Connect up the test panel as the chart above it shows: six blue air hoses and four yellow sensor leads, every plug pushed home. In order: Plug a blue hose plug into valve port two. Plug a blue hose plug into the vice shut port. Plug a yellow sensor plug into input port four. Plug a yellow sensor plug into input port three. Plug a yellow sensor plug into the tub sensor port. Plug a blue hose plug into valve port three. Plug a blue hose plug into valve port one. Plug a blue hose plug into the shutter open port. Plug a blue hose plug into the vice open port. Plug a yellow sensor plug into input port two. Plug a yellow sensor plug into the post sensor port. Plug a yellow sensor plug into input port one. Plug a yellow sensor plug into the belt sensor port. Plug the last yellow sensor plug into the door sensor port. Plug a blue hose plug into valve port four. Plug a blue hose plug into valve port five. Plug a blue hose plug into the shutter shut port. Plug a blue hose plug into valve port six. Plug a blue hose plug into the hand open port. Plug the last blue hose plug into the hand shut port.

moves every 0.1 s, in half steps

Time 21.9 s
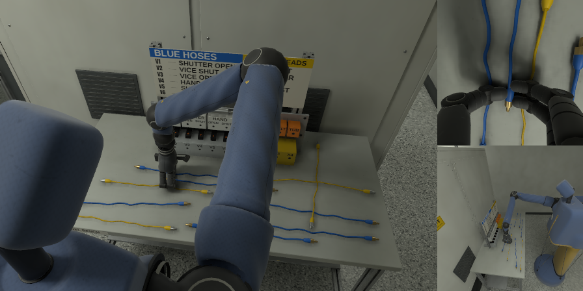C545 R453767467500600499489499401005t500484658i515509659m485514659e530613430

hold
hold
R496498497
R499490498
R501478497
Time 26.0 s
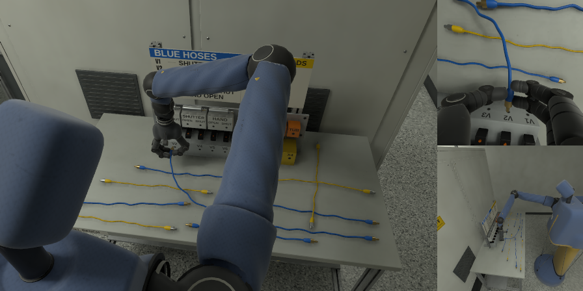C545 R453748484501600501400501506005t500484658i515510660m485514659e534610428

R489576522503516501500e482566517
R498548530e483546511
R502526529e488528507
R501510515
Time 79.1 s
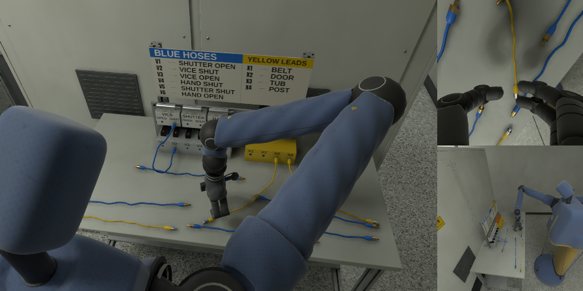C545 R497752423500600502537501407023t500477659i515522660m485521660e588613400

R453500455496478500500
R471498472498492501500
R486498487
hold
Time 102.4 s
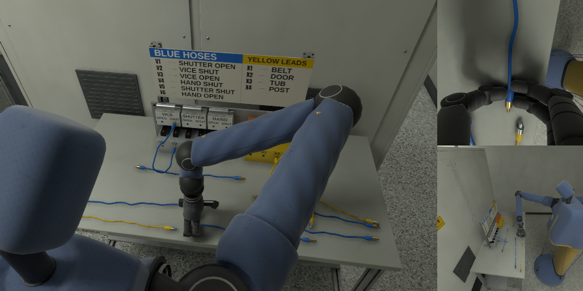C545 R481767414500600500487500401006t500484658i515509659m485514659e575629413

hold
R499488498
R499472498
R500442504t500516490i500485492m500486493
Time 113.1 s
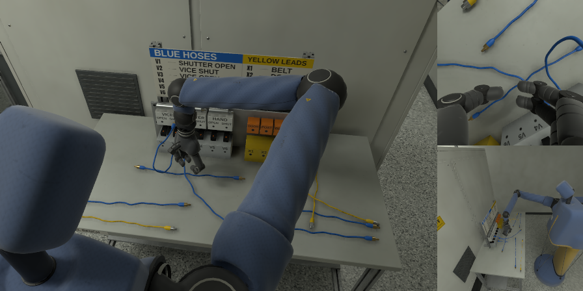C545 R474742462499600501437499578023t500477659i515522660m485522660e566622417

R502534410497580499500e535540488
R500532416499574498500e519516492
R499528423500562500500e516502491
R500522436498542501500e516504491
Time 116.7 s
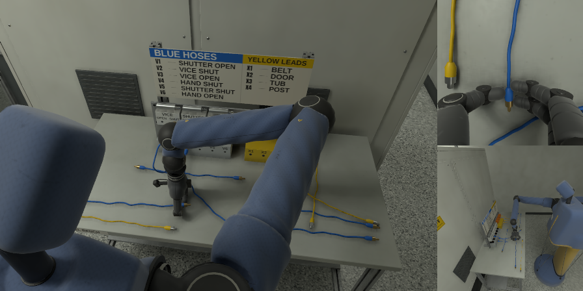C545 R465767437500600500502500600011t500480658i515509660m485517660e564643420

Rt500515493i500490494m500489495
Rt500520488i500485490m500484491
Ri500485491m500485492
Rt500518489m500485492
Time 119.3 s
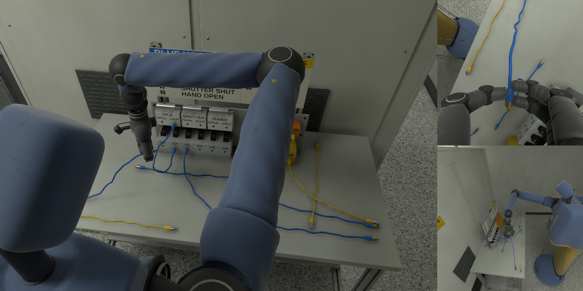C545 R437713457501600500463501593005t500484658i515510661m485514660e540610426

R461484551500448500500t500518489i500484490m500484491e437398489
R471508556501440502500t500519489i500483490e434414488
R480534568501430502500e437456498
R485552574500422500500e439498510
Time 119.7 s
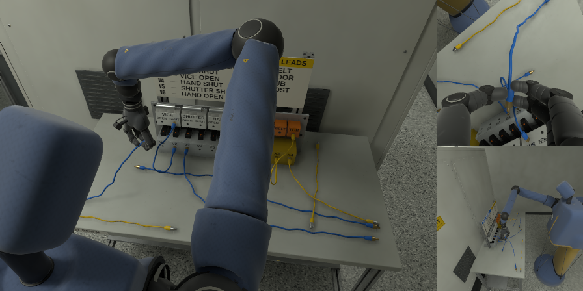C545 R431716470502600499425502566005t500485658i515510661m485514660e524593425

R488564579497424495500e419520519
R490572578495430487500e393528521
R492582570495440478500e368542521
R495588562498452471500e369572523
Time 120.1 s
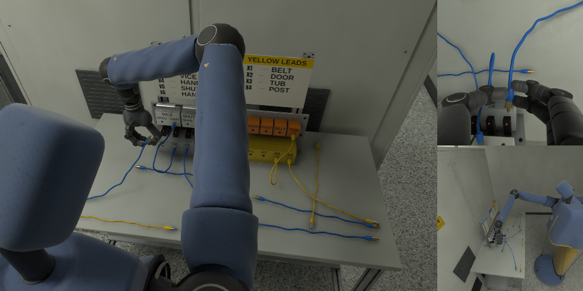C545 R431732486514599497404514523005t500485658i515510661m485514660e502597429

R500594546500466475500e393588521
R507594530502480483500e424582516
R521588518503490489500e463568511
R534578509e497558511
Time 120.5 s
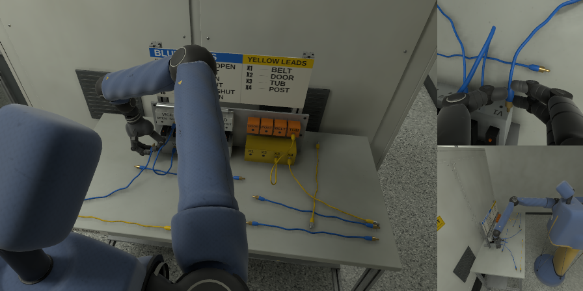C545 R433751493525597499404525510005t500485658i515510661m485514660e486613432

R537556505
R531534503
R518516499
hold
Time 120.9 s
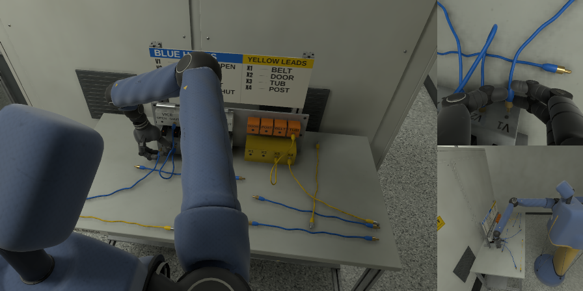C545 R439758494526597499404526510005t500485658i515510661m485514660e489618433

hold
hold
R500496509497504504500t500517489
R504492516493506504500t500514492i500486492m500487493
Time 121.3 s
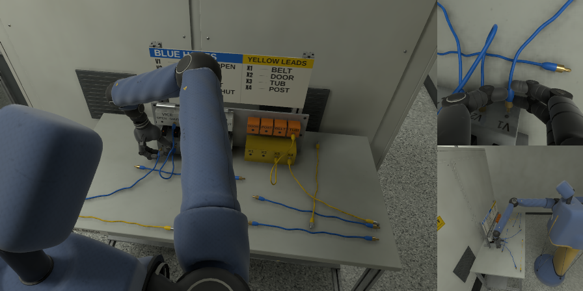C545 R439757495525597498404525511005t500485658i515510661m485514660e489618434

R504494516493504504500
R500496509
R499496507t500513492i500487492m500488494
R499496507
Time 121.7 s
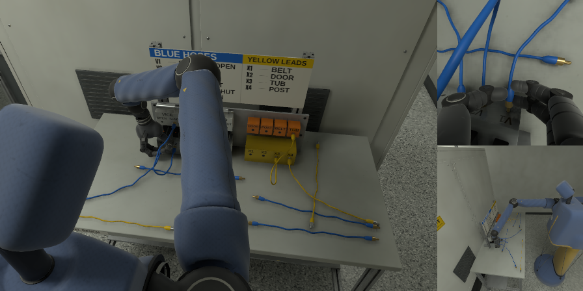C545 R439757498523597495403524511005t500485658i515510661m485515660e488620434

R501498506
R501498506
Rt500514492i500486492m500487493
Rt500516490i500484491m500485492
Rt500518489i500483490m500484491
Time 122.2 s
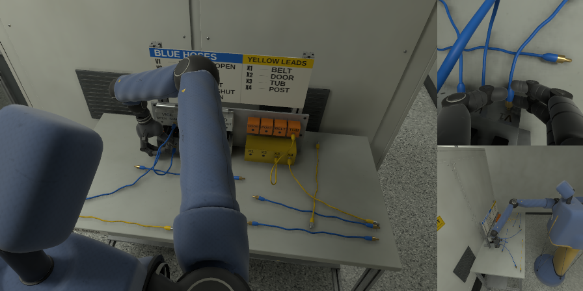C545 R439757499523597495403524511005t500485658i515510661m485515660e488621434

Rt500519488i500482489m500483490
hold
R502498508
R501496515
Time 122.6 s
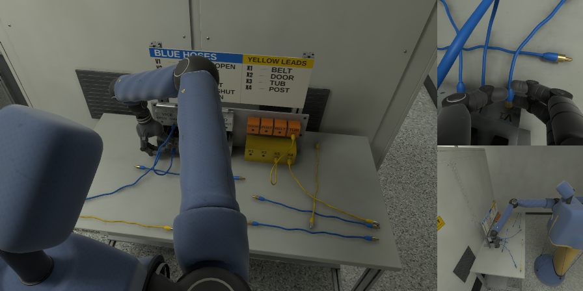C545 R440757500523597495403524511005t500485658i515510661m485514660e487621434

R502496517
R502496517
R503496519
R504496520
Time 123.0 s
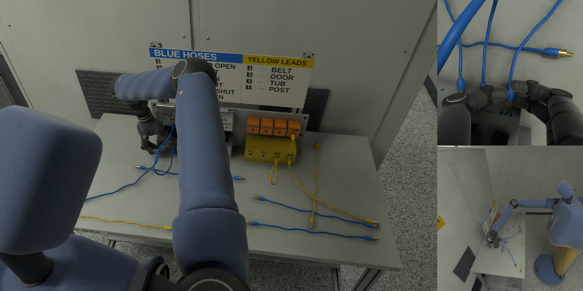C545 R440757501523597495403524511005t500485658i515510661m485514660e486622434

R503498514
R503496514
hold
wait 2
R502496508
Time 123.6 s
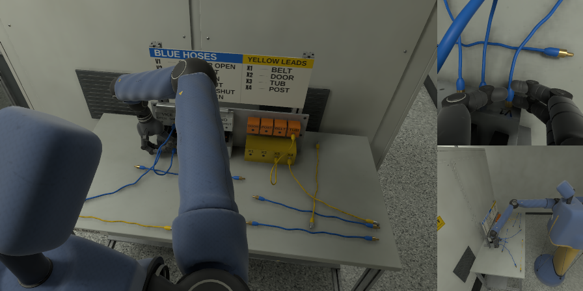C545 R440757501523597495403524511005t500485658i515510661m485514660e486622434

R501496502
R499496498
R500496496500500500500
R500496496
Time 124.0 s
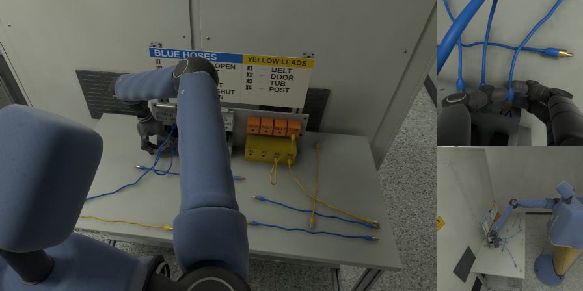C545 R440757501523597496403523511005t500485658i515510661m485514660e487622434

R500496496
hold
hold
Rt500516490i500485491m500485492
Rt500507495i500495495m500494496
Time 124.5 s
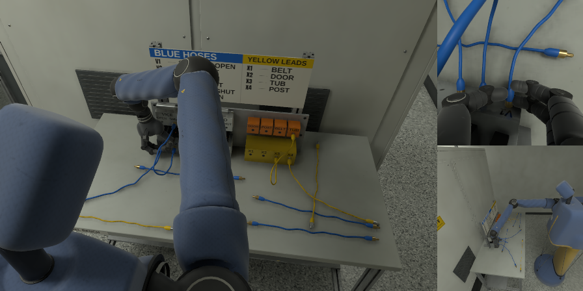C545 R440757501523597495403523511005t500485658i515510661m485514660e487621434

Rt500496500i500507498m500504499
Rt500492501i500512499m500507500
Rt500492501i500512499m500507499
Rt500493501i500508500m500506500
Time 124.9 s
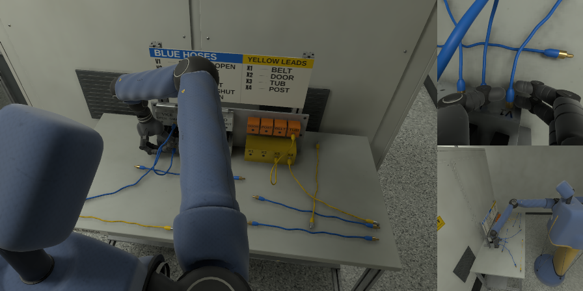C545 R440757501523597495403523511019t500479659i515519660m485520660e487621434

Rt500498500i500503500m500502500
hold
Rt500501500i500499501
Ri500499500m500499500
R499498498i500499500
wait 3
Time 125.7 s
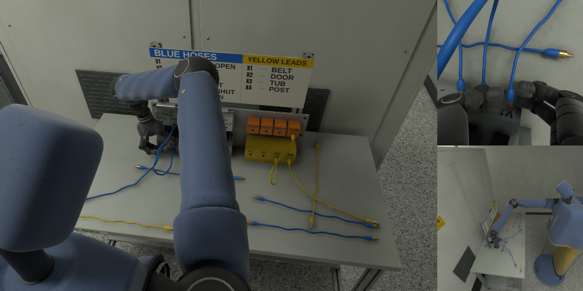C545 R440757501523597495403523511023t500477659i515522660m485522660e487621434

R498490496
R497480495e490492499
R496462493501500502500e503474496
R490442490502500508500
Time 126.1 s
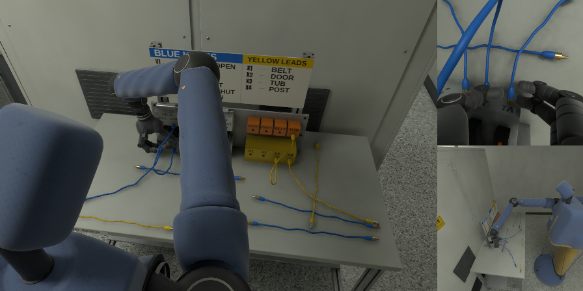C545 R439752500522597496403522511022t500477659i515522660m485522660e488618433

R482428483504500516500
R467426472504498525500
R456434465504492528500
R448452458502486521500
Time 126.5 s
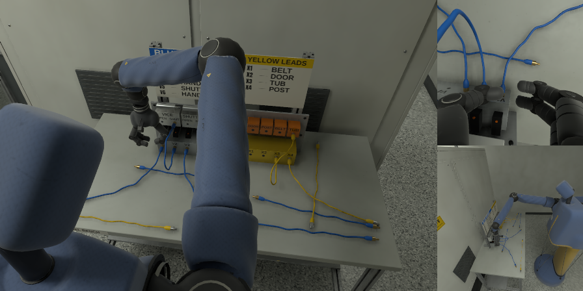C545 R432738494506600500400506507022t500477659i515522660m485521660e504608432

R437476450501474515500e513482495
R421496443500456509500
R415510435498440505500
R412514429499426503500
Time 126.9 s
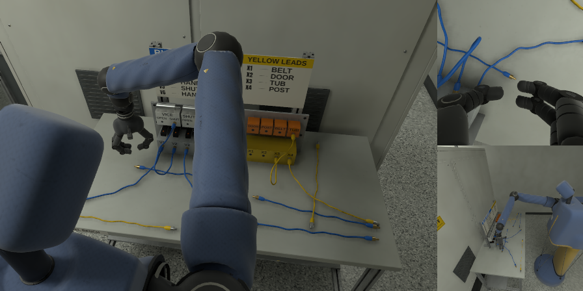C545 R416738482500600500404500472022t500477659i515522660m485521660e502603431

R416518429500418500500e433482493
R415520428500416500500e425482491
R416518429500418500500e422488490
R415520428500416500500e435512497
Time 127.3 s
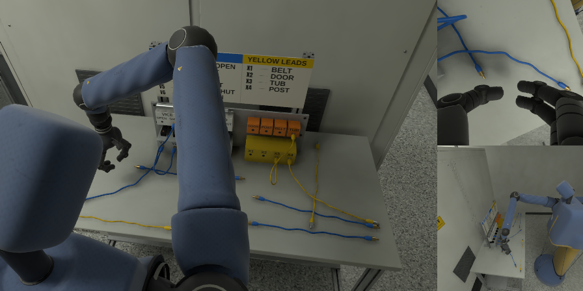C545 R398743468500600501439501421022t500477659i515522660m485521660e486599429

R416520429500416500500e450538504
R417522431500416500500e450542504
R417520431500416500500e444540501
R415520428500418500500e443540499
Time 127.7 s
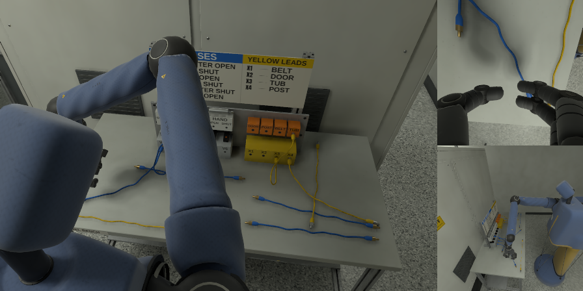C545 R380748453500600500496500400022t500477659i515522660m485521660e474605429

R418518428500426500500e442542497
R425516436500438500500e446544497
R439514447500458500500e456548499
R457510462501478502500
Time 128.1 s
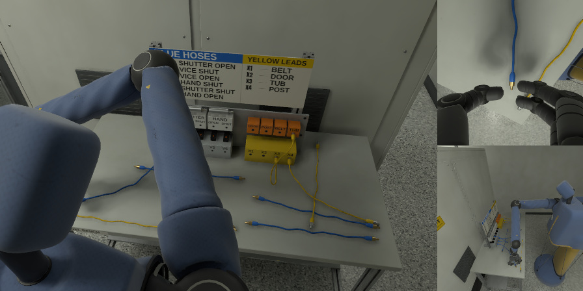C545 R365751441500600500535500406022t500477659i515522660m485521660e463614428

R477504478
R489500488500498500500
R497498495500500500500
hold
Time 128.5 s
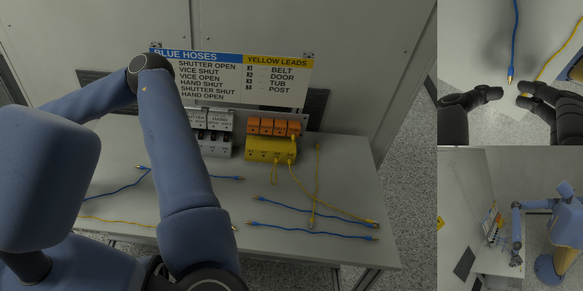C545 R363752439500600500537500407022t500477659i515522660m485521660e460615428

hold
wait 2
R504498498
R505498497
R504498498
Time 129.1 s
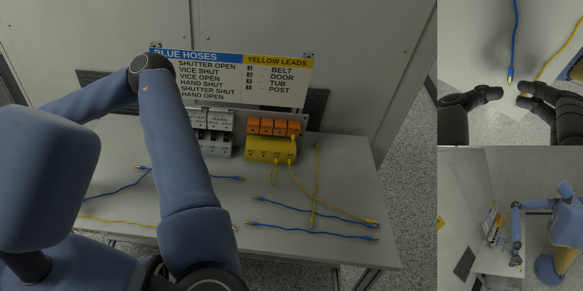C545 R364752439500600500537500407022t500477659i515522660m485521660e460615428

hold
hold
R510510501
R520524507500502500500
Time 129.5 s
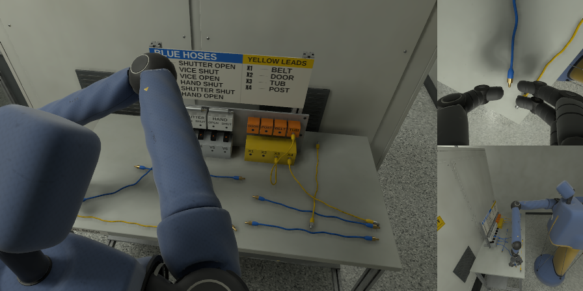C545 R365754440500600500537500407022t500477659i515522660m485521660e461616428

R528538510500504500500
R528542510499504498500
R522542506
R511540503e509546509
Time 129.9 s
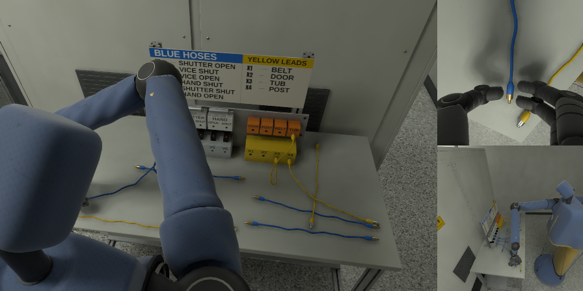C545 R370763442500600499535499406022t500477659i515522660m485521660e464622430

R505532502e512554509
R504522500e511546508
R502510499
hold
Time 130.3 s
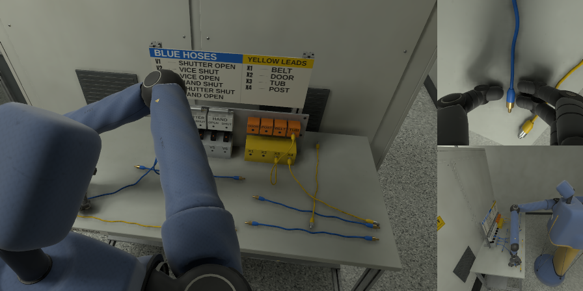C545 R370767442500600500535500406022t500477658i515521660m485521660e466630431

hold
Rt500503500i500496500m500496500
Rt500504500
Ri500496500m500496500
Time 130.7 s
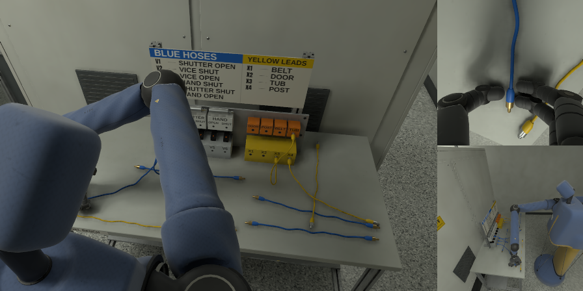C545 R370767442500600500535500406016t500480658i515518659m485518659e466630431

Rt500503501i500496501m500496501
Rt500503501i500496501m500496501
Ri500496501m500496501
Rt500498500i500495500m500501500
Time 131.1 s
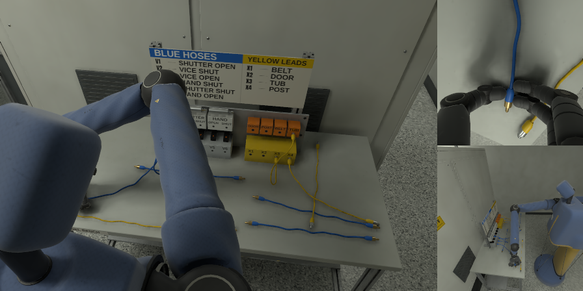C545 R370767442500600500535500406010t500482659i515514660m485515660e466630431

R499500498i500495500
Ri500495500
Ri500495500
Ri500495500
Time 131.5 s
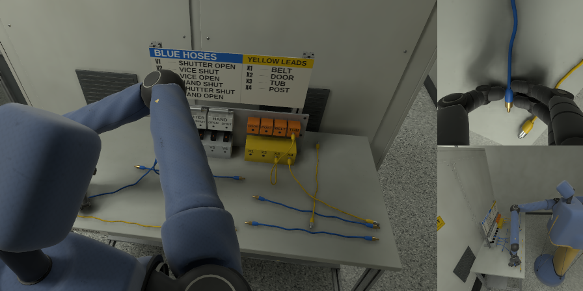C545 R370767442500600500535500406011t500480658i515510660m485517660e466630431

Ri500495500
Ri500495500
Rt500505499i500498499m500498499
Rt500512494i500493495m500492496
